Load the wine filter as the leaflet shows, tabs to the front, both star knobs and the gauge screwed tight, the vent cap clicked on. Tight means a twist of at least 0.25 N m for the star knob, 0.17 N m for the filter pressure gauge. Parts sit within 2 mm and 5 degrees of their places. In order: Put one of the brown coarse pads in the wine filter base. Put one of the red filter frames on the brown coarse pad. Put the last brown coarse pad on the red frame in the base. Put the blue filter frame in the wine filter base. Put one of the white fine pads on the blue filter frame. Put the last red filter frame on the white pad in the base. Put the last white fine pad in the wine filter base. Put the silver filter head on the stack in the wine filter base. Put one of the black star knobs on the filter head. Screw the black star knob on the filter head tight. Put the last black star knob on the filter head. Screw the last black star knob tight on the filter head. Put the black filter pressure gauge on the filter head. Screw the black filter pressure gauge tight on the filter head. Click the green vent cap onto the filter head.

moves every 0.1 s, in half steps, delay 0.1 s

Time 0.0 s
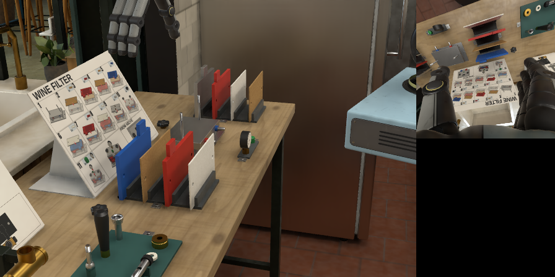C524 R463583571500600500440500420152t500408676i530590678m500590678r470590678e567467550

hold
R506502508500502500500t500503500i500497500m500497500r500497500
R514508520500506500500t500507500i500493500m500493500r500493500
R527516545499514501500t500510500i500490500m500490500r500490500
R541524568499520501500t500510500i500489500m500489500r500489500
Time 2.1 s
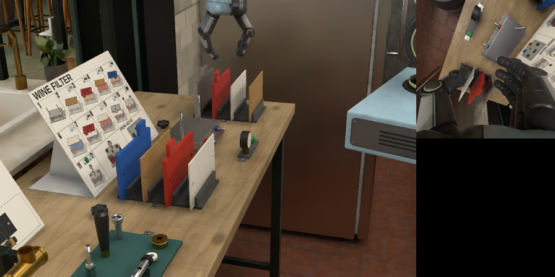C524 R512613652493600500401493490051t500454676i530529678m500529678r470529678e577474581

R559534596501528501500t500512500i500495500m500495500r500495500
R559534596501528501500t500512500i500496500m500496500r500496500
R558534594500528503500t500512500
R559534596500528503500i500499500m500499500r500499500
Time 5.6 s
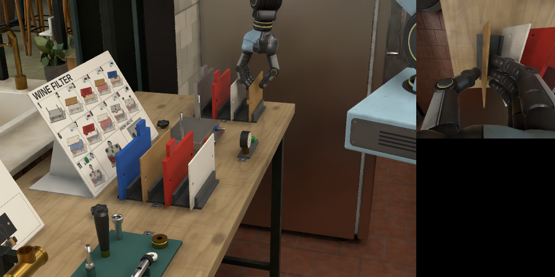C524 R538650694490599503406490532015t500479676i530518678m500518678r470518678e576501614

Rt500505500i500495500m500495500r500495500
Rt500505500i500495500m500495500r500495500
Rt500505500i500495500m500495500r500495500
Rt500505500i500495500m500495500r500495500
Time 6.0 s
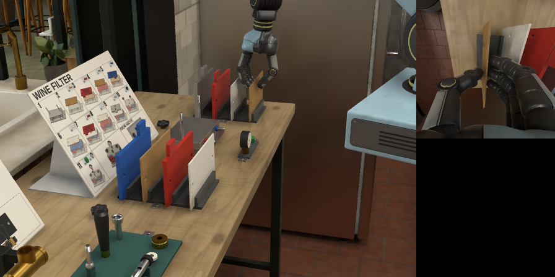C524 R538650694490599503406490532005t500485676i530513678m500513678r470513678e576501614

Rt500505500i500495500m500495500r500495500
Rt500501500i500498500m500498500r500498500
Rt500510495i500495497m500495497r500495497
Rt500521489i500489495m500490495r500490495
Rt500529483i500485493m500485493r500485493
hold
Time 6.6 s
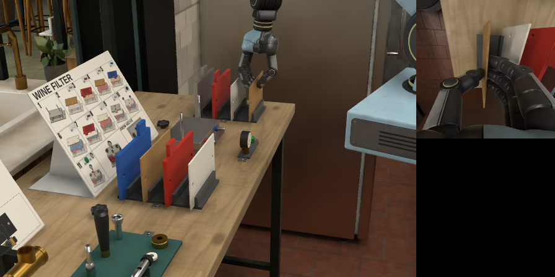C524 R538650694490599503406490532000t500488675i530509678m500509677r470509677e576501614

R500496500i500485493m500485493r500485493
R500488500501500501500
R501470499
R501450499501500501500
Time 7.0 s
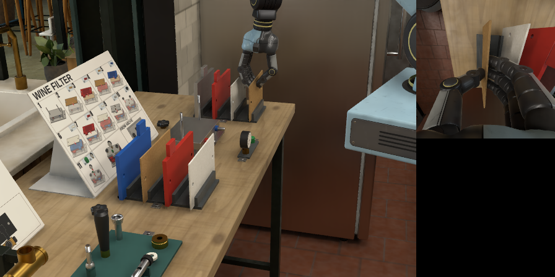C524 R538649694490599504406489532000t500489675i530509677m500509677r470509677e577500613

R500426500
R500406500
R497392497
R491386489
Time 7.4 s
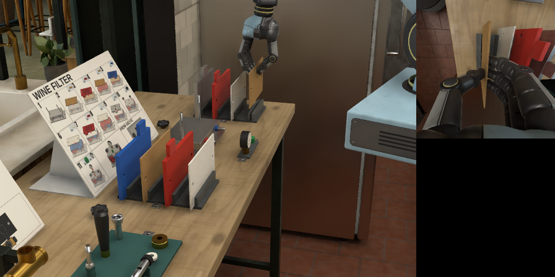C524 R538633694489599504406488532000t500489675i530509677m500509677r470509677e580491606

R485392478500500503500
R478406467502500510500
R473434458505500518500
R469464451509500526500
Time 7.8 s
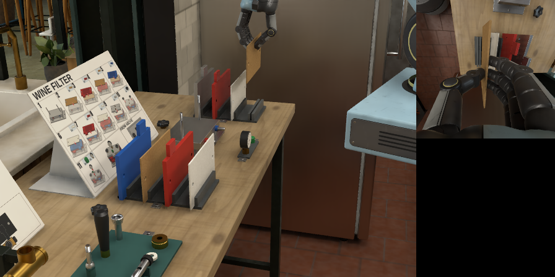C524 R534612689484599506407483531000t500489675i530509677m500509677r470509677e585480595

R466490445510500533500
R467504444512500538500e564468479
R470510447512500538500e559478488
R472514451510500533500e555486498
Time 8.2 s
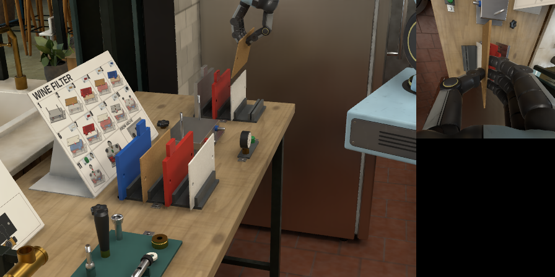C524 R527610678463592513413460529000t500489675i530509677m500509677r470509677e596473590

R475514456509500532500e559496509
R479514463507500528500e561502519
R484514470507500522500e560508526
R486512474505498518500e560514532
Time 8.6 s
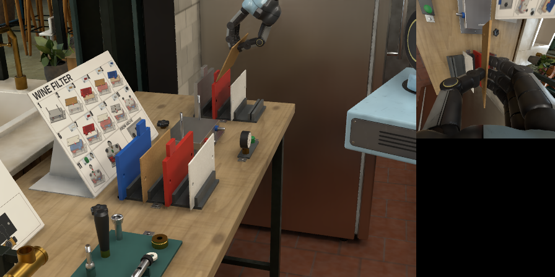C524 R521613669446582519423442526000t500489675i530509677m500509677r470509677e607473592

R484512475505498518500e566520537
R486512477505500518500e573526541
R489512477504500517500e568528541
R490510481504498514500
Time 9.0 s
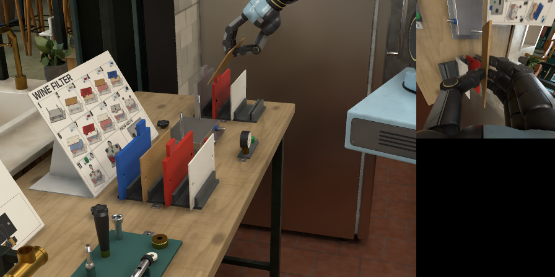C524 R518615665437574522430433523000t500489675i530509677m500509677r470509677e620477599

R490508481502498513500
R488510481502498513500
R488510481504500514500e486506506
R489510482505500512500e475502501
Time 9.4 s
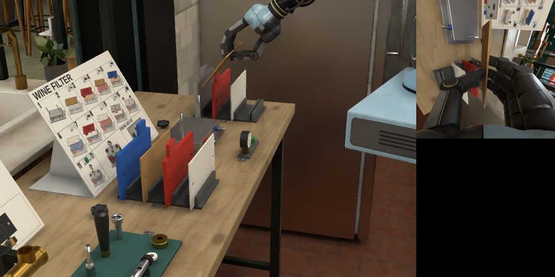C524 R516617661430568523436427522000t500489675i530509677m500509677r470509677e622480603

R491510484505500512500e469500499
R489510482505500512500
R486514480505500512500
R487516478504500514500e459506507
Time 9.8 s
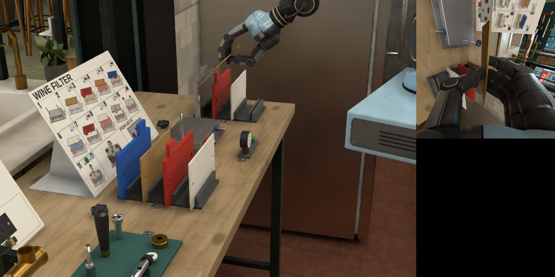C524 R513619657425561525442421519000t500489675i530509677m500509677r470509677e616480603

R488516481504500514500e442504502
R486516480504500514500e426504496
R486514480506500514500e416506492
R487514478505500512500e412508491
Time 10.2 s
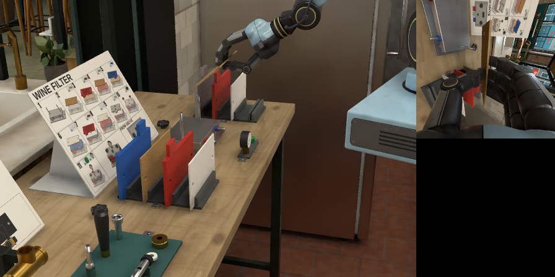C524 R511622653419552527450415517000t500489675i530509677m500509677r470509677e602481603

R488514481505502512500e412512491
R488516481505502512500e412520494
R488516481505500512500e412526494
R486516480504500514500e415528494
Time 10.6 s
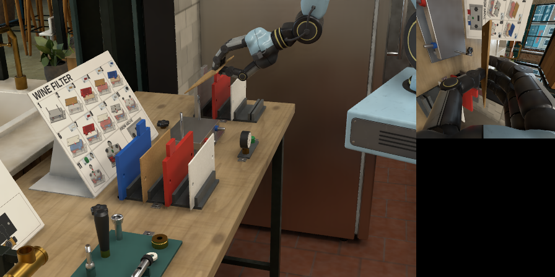C524 R508624649415544529458410514000t500489675i530509677m500509677r470509677e585484601

R485518478505500515500e410536495
R483522477507502517500e399548496
R481524473507502519500e392558498
R480526471507502519500e392568498
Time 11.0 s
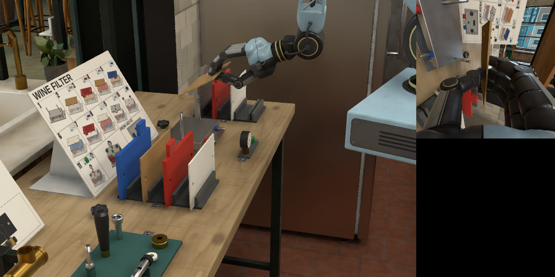C524 R505628645411533530468406510000t500489675i530509677m500509677r470509677e566493600

R480528469507500522500e391580499
R477532466508500524500e387598498
R472538462510502528500e387614498
R471542461510502528500e397622499
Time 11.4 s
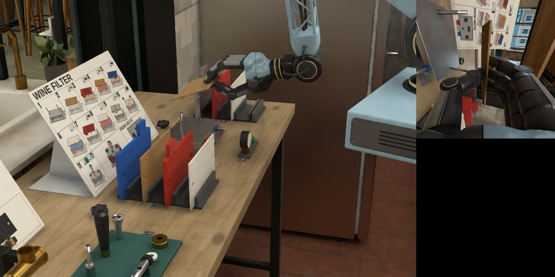C524 R500633638407518531483402505000t500489675i530509677m500509677r470509677e544511599

R475546462509502526500e412622499
R483540471507502522500e435602501
R489530482e463568502
R495516493502500507500e485534505
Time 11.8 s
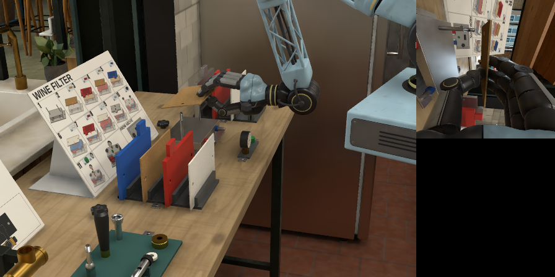C524 R496641632405502532498400500000t500489675i530509677m500509677r470509677e530530598

hold
hold
hold
hold
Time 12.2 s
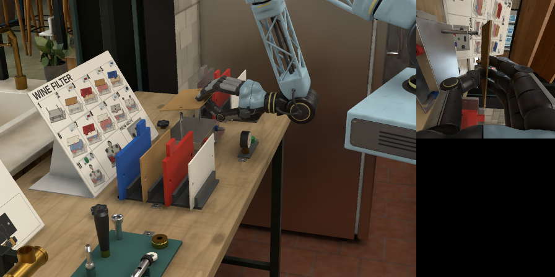C524 R496642631405500532500400500000t500489674i530509677m500509677r470509677e529531599

hold
R500504500
R500508500
R500516503t500526486i500484493
R500520503
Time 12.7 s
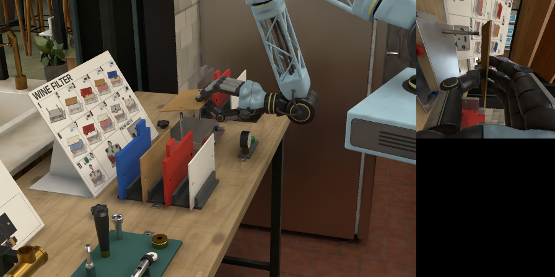C524 R495643631405500532500400500000t500489675i530509677m500509677r470509677e529533600

R499520501498500493500
R499518499495500485500
R499518499490500475500
R497522500488500468500
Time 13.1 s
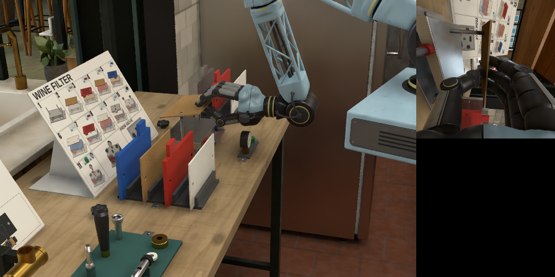C524 R495647632405507531494400502000t500489675i530509678m500509677r470509677e528531597

R496526502489500464500
R497528500489500464500
R499524501490500469500
R499518501492500476500
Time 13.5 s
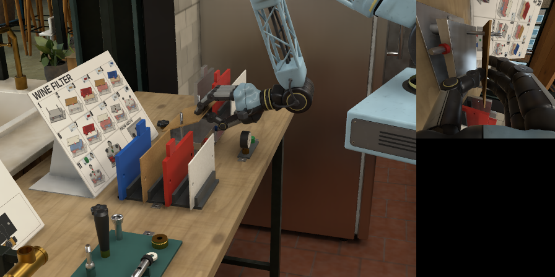C524 R495653632409530530471405509000t500489675i530509678m500509677r470509677e528522590

R500510500
hold
R500502500500502497500
hold
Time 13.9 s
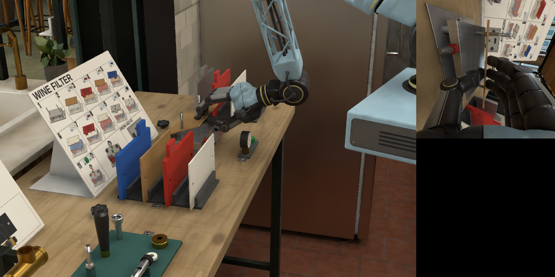C524 R494655632412538529464407512000t500488675i530509678m500509677r470509677e528519588

hold
hold
R501500501500500497500t500514494i500492497m500492497r500492497
R501502501498500496500t500499500i500499500m500499500r500499500
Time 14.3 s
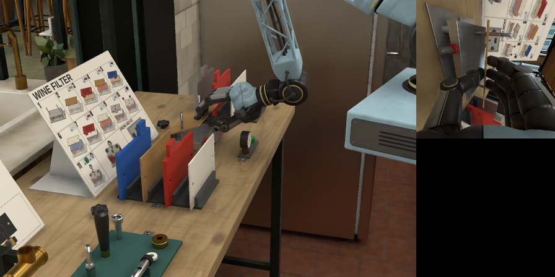C524 R494655632412538529464408512000t500488675i530509678m500509677r470509677e528519587

R501506501498500490500i500501500m500501500r500501500e483494468
R500508500495500485500e470492447
R501506496495502479500t500501499i500501499m500501499r500501499e478482443
R505506497495502479500t500500499i500501500m500501500r500501500
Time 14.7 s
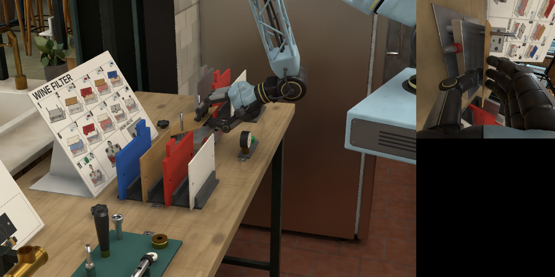C524 R495657632416547528455412514002t500485676i530511678m500511678r470511678e524517580

R514502496496502483500t500496499i500505500m500505500r500506500
R517496496497502489500t500491499i500511500m500511500r500511500
R519494490497500492500t500486500i500514500m500514500r500513500
R522490490497500492500
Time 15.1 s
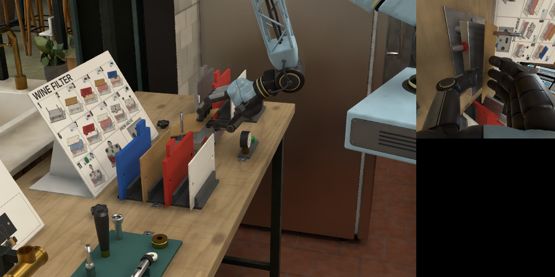C524 R498657631421555527448416517018t500478675i530520678m500520678r470520677e525512576

R519470490495500488500t500493501
R516448488493500481500i500502500m500502500
R512428487492500476500t500500501e540404415
R508420485491500474500t500501500e533410390
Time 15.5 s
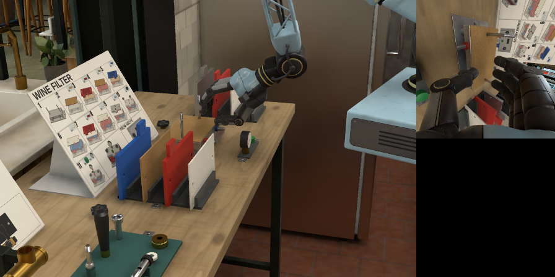C524 R502648628428565525439424520031t500471676i530526678m500526678r470525678e532499567

R500422479490500472500e539414387
R492430466490500469500e559412400
R486440455491500468500e567420413
R478456446491500471500e560436430
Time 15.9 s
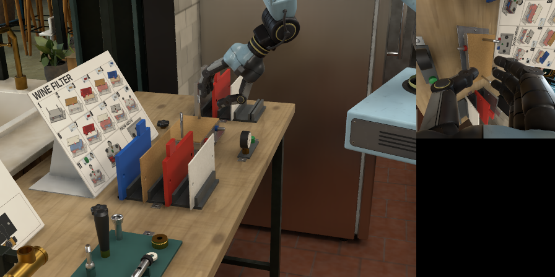C524 R501634622442579520425439525030t500472676i530526678m500526678r470525678e542482547

R471472439491502471500e546452445
R471484439491502474500e534468450
R473484444493500475500e523478453
R474486445493498478500e512488457
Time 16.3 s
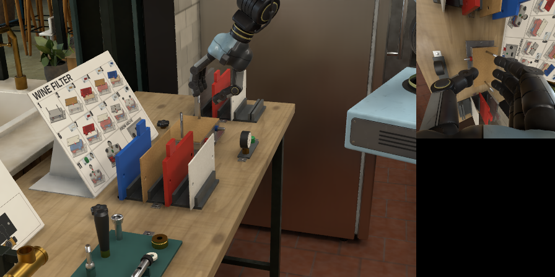C524 R496630610458589515416455529030t500472676i530526678m500526678r470525678e549474536

R473486449493500481500e500496452
R474488448492500479500
R475488443493500478500e480512432
R472488441492500476500e482512439
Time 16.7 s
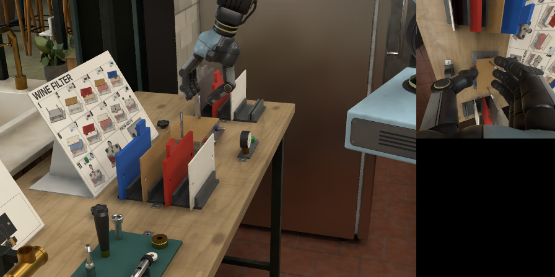C524 R492627598471595510410469530030t500472676i530526678m500526678r470525678e548475525

R471490434492500476500e484512449
R466496421490500472500e480518445
R461504406491500471500
R457514398491500474500
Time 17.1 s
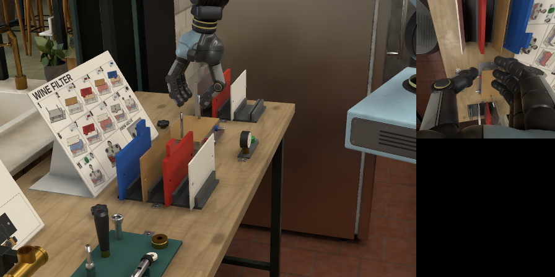C524 R485626583488599505406488532030t500472676i530526678m500526678r470525678e544478513

R460524398492500476500
R465532410493500481500e458546442
R472538427495500485500e459546456
R482548451495500490500e463540475
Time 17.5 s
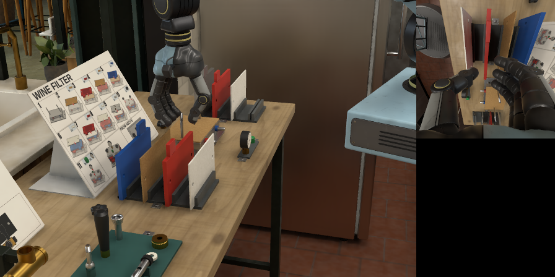C524 R478632564503600501405503532030t500472676i530526678m500526678r470525678e536487500

R492548476
R498540496
R500524500
hold
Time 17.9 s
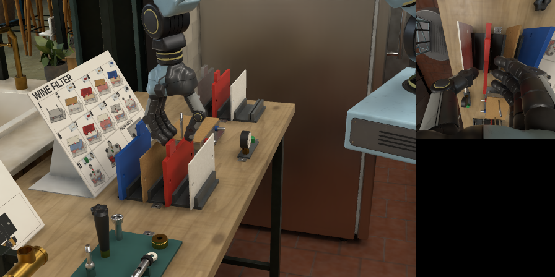C524 R477640561505600499405505532030t500472676i530526678m500526678r470525678e531492500

R500502500
hold
hold
hold
R503508500
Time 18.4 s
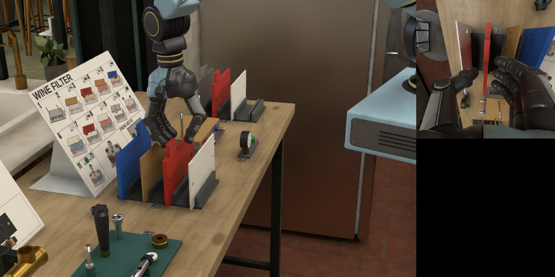C524 R477641561505600499405505532030t500472676i530526678m500526678r470525678e531492500

R500520500
R500534500499500499500
R500540500
R501536501
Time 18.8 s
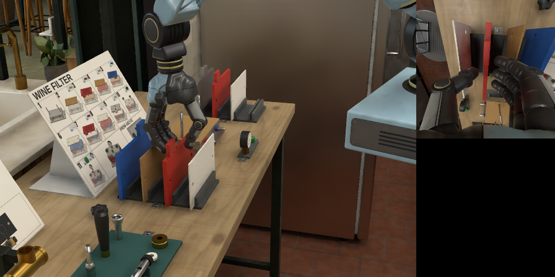C524 R477647561505600498405506532030t500472676i530526678m500526678r470525678e528495501

R500526500e486516501
R500514500e491510498
hold
hold
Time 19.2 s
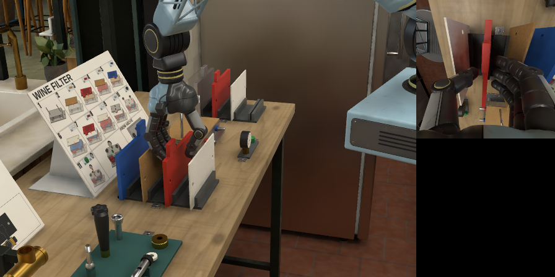C524 R477650561505600498405505532030t500472676i530526678m500526678r470525678e526498502

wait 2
Rt500502500i500499500m500499500r500499500
Rt500505500i500495500m500496500r500496500
hold
Rt500505500i500495500m500496500r500496500
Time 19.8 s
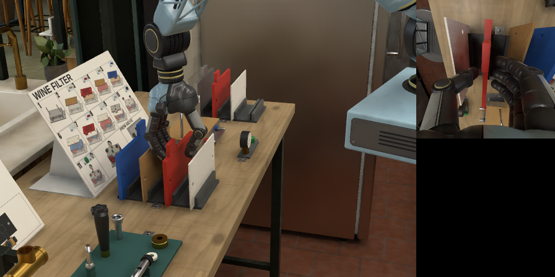C524 R477650561505600498405505532026t500475676i530524678m500524678r470523678e526498502

Rt500505500i500495500m500496500r500496500
Rt500505500i500495500m500496500r500496500
Rt500505500i500495500m500496500r500496500
Rt500505500i500495500m500496500r500496500
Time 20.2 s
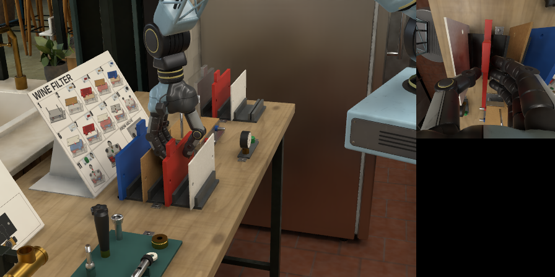C524 R477650561505600498405505532016t500480676i530518678m500519678r470519678e526498502

Rt500505500i500495500m500496500r500496500
Rt500505500i500495500m500496500r500496500
Rt500499500i500500499m500496500r500496500
Ri500500499m500496500r500499500
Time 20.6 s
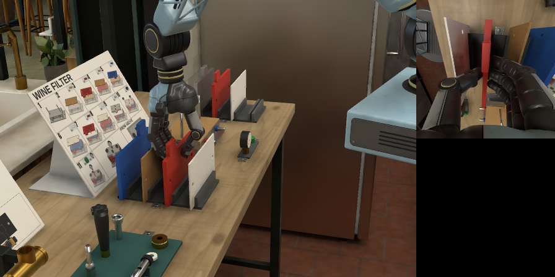C524 R477650561505600498405505532008t500484676i530514679m500515678r470515678e526498502

Rt500502499i500498499m500501500
Rt500514494i500492498m500496498r500495498
Rt500525488i500487495m500491495r500489495
Rt500531483i500483493m500485493r500484493
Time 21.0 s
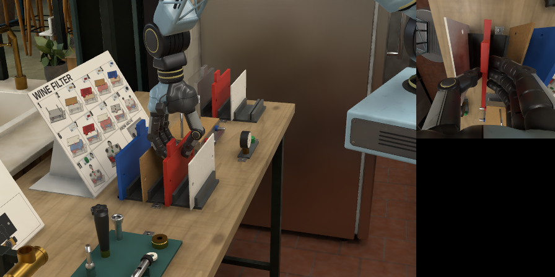C524 R477650561505600498405505532006t500485675i530513678m500514678r470514678e526498502

Rt500529484i500483493
Rm500486494
Rt500528485
hold
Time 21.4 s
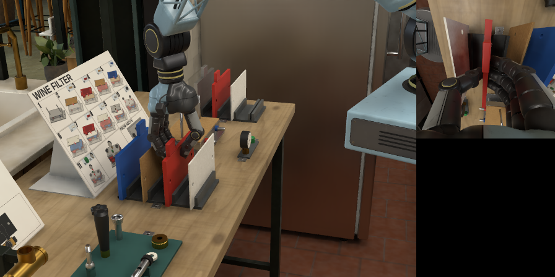C524 R477650561505600498405505532004t500486675i530513678m500513677r470513677e526498502

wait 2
R503496500502500504500
R503492500503500511500
R504482498505500518500
R506472500507498522500
R504454498505498518500
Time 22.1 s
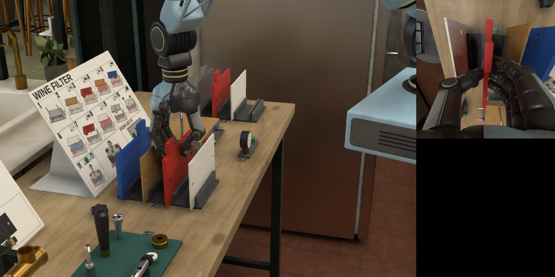C524 R477648561496600501405496532004t500487675i530513678m500514677r470514677e532491504

R503434500503500511500i500481492m500485494r500484493e552454490
R499412501
R499396501
R502388513
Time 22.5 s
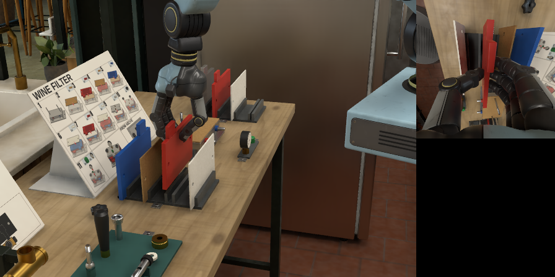C524 R477634561488599503406488532004t500487675i530513678m500514677r470514678e544481502

R506388524501500501500e565456491
R509404535505500507500
R511424542506500514500
R516456554508500524500t500526486
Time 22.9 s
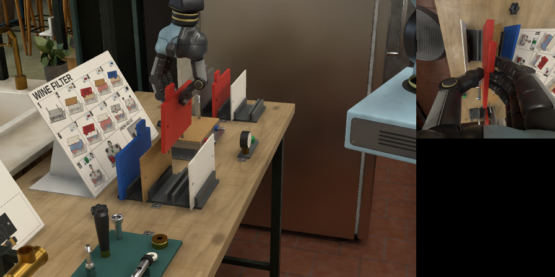C524 R479613566485599505406484531004t500487675i530513678m500514677r470514678e557471503

R518482558510500531500
R519500551510500531500e546470557
R517504542509500526500e534480549
R512506535508500524500e527484551
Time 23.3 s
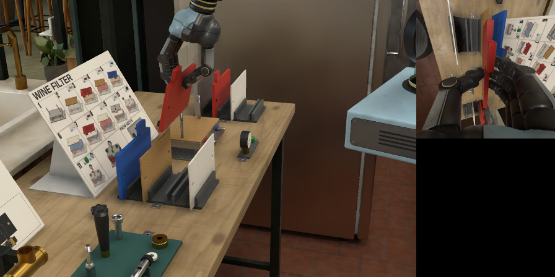C524 R481610577466593511412464530004t500487675i530513678m500514677r470514678e567465514

R509506532507500519500e526486555
R510504528505500515500e521488548
R510504519505500512500e516492539
R508504515503500511500e510494531
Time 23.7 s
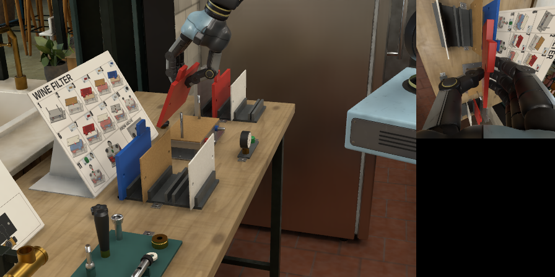C524 R483611583454588515417452528004t500487675i530513678m500514677r470514678e571462523

R507506517503500511500e506498527
R507506517502500510500
R508506515503500511500
R508506518505500512500t500526487i500480491
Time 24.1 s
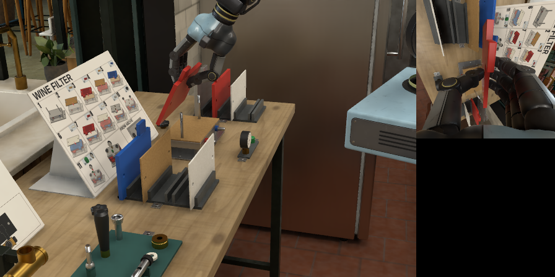C524 R484612586448584517420446527004t500487675i530513678m500514677r470514678e571462526

R510510528507500517500
R511514536507500519500
R509516541508500524500
R513520546510500528500
